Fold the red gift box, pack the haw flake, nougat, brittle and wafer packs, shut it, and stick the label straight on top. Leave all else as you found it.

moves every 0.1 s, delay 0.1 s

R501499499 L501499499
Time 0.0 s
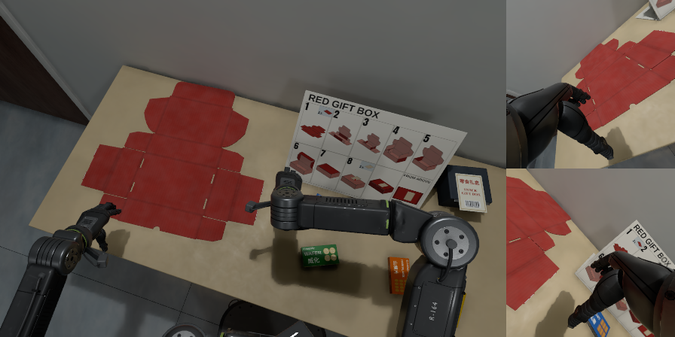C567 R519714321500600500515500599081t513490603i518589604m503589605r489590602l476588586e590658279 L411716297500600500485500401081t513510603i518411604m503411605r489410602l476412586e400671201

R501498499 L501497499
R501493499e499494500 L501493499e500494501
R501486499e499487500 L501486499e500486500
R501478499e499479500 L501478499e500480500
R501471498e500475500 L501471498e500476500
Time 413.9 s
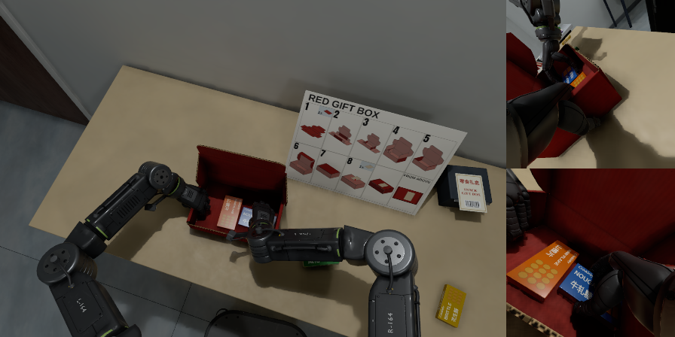C567 R502752314480598507524498597051t513505604i517570605m503570605r490569602l477568591e572676273 L459753321500600500405500531004t513468604i519452604m503452603r489450604l477452592e400696269

Lr501506497
Lr501507497
Lt503471485m500507497r500504499
hold
Rt499513499i500494500r500498500l500499500
Rt500505500i500497500m500499500r500499500 Lr500502499
Rt500499500i500501500m500501500r500501500l500501500
Rt500499500i500501500l500502500
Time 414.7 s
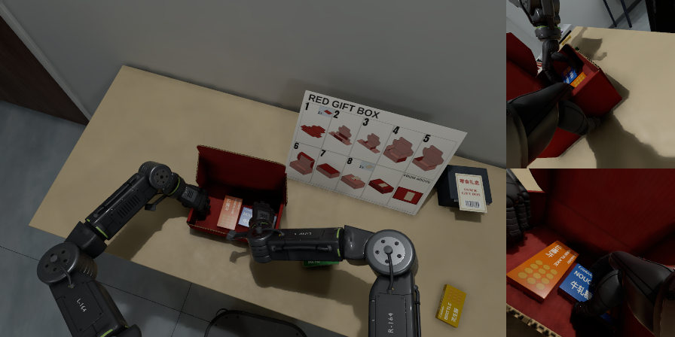C567 R502752314480598507524498597055t513503604i517571605m503571605r490570602l477569591e572676273 L459753321500600500405500531004t513468604i519452604m504452603r489453603l477452592e400696269

Rt500499500i500502500m500502500r500502500l500503500
Rt500498500i500502500m500503500r500503500l500503500
Rt500496500i500505500m500506500r500505500l500505500
Rt500495500i500507500m500507500r500508500l500507499
Rt500498500
hold
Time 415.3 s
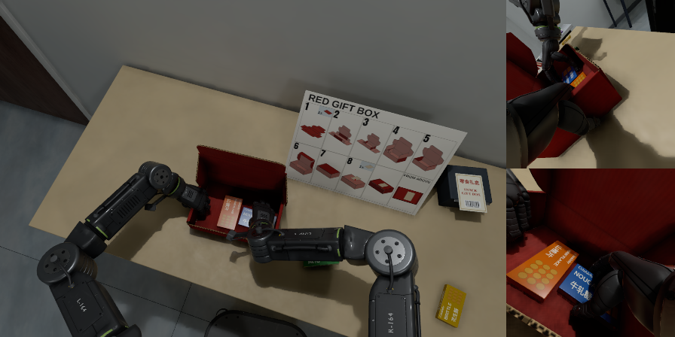C567 R502752314480598507524498597065t513499604i517577605m503577605r490576602l477576591e572676273 L459753321500600500405500531004t513468604i519452604m504452603r489453603l477452592e400696269

Rl500502499
hold
Lt503471484i497519490
Rl500501500
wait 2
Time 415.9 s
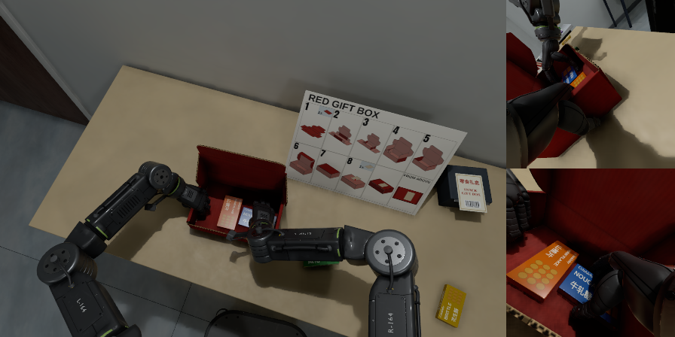C567 R502752314480598507524498597066t513500604i517579605m503579605r490579602l477580590e572676273 L459753321500600500405500531004t513468604i518452604m504452603r489452603l477452592e400696269

R500489498
R498477497
R496460493e502475500 Le501500501
R495450487e503468499
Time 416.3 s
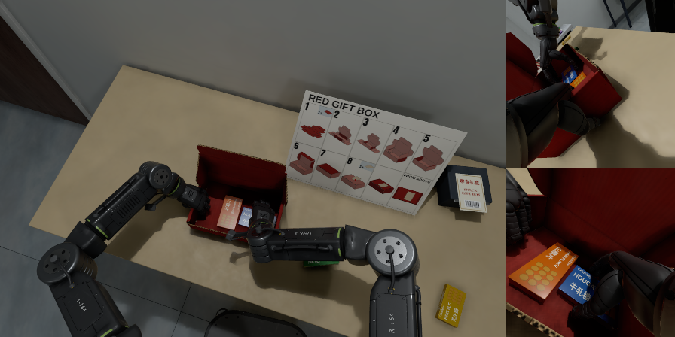C567 R501747313480598507524498597066t513500604i517579605m503579605r490579602l477580590e572673273 L459753321500600500405500531004t513468604i518452604m504452603r489452603l477452592e400696269

R498448476500499500500e507465497
R504452466500497499500e510460494
R519464461501492497500e520457489
R534477461501487496500e533463483
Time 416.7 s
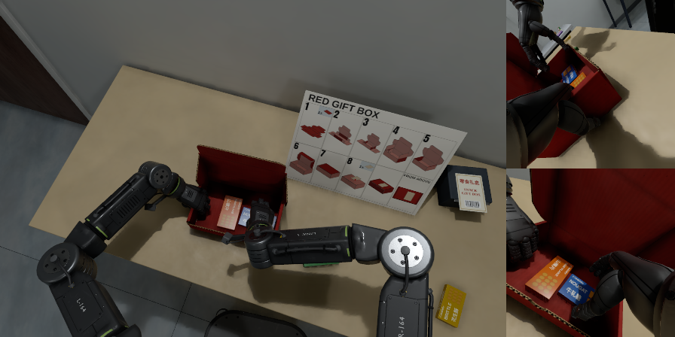C567 R501731305480598507522497598066t513500604i517579605m503579605r490579602l477580590e576659271 L459753321500600500405500531004t513468604i518452604m504452604r489452603l477452592e400696270

R546488465502483495500e547474477
R553495470502481494500e556486471
R557500477502479493500e562495465 Lm500508496r501501500
R560502484502479493500e563498458
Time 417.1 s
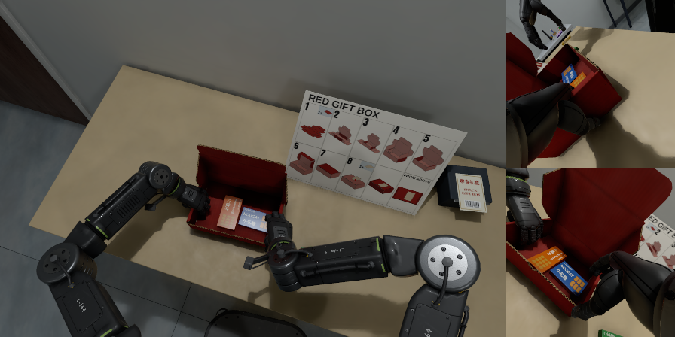C567 R516726294485599507502493600066t513500604i517579605m503579605r490579602l477580590e594652262 L459753321500600500405500531004t513468604i518452604m504452603r489452603l477452592e400696270

R562503492502480494500e560497452
R562504498501482494500e556502448
R562505502501483494500e553513444
R562505504502483494500e549522442
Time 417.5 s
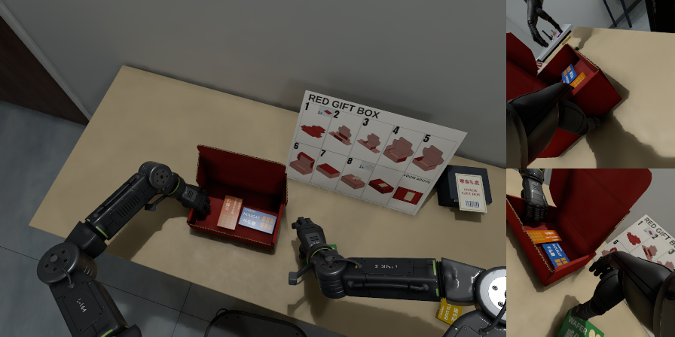C567 R537728292491599506479492597066t513500604i517579605m503579605r490579602l477580590e614653245 L459753321500600500405500531004t513468604i518452604m503452603r489452603l477452592e400696270

R563505503502483495500e544524440
R564505500503482495500e536523439
R562505493502482495500e529522439
R560503485503482494500e523522437
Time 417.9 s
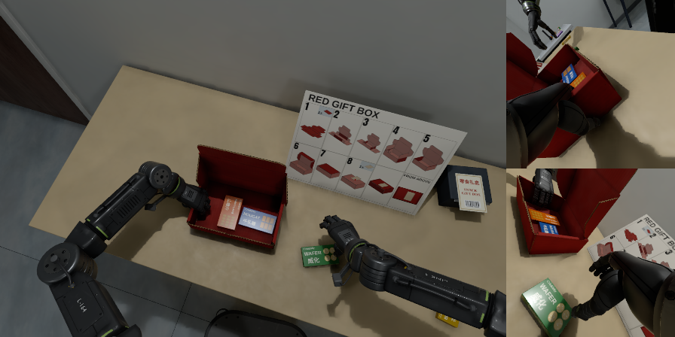C567 R558730293495600507459492591066t513500604i517579605m503579605r490579602l477580590e628662224 L459753321500600500405500531004t513468604i518452604m503452603r489452603l477452592e400696270

R558501479503482494500e518522436
R556501474503482494500e512521437
R556502471502482494500e507520440
R555502469502482494500e502517445
